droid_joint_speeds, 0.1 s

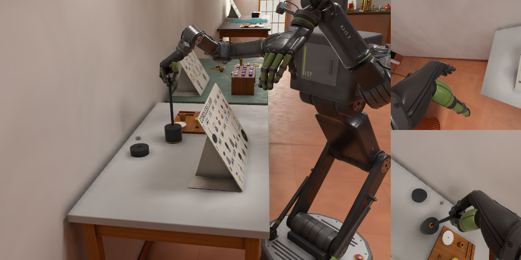R joints 57 68 -36 105 49 -99 60, 490 -453 271, 1 0 -100, 75 -66 0, 1, tips 13 37 124, 25 53 126, 6 54 124, -10 40 59, -21 40 53. L joints 87 30 -36 89 51 -115 33, 550 215 436, 0 0 -100, -100 0 0, 96, tips 15 12 123, 21 -106 124, 4 -106 125, -13 -107 122, -28 -104 102. Torso joints 422. Base. Camera 1267 873 708, -51 -76 -40, -82 57 -3

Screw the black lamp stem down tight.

[0.00, 0.00, 0.00, 0.00, 0.00, 0.00, 0.00, 0.95, -0.001, -0.022, 0.001, 0.000, 0.025, 0.005, -0.003, 0.019, 0.000, 0.000, 0.000, 0.000, 0.000, 0.000, 0.000, 0.00, 0.00, 0.00, 0.00, 0.00, 0.00, 0.00, 0.00, 0.000, 0.000, 0.000, 0.000, 0.000, 0.000, 0.000, 0.000, 0.000, 0.000, 0.000, 0.000, 0.000, 0.000, 0.000, 0.000, 0.000, 0.000, 0.00]
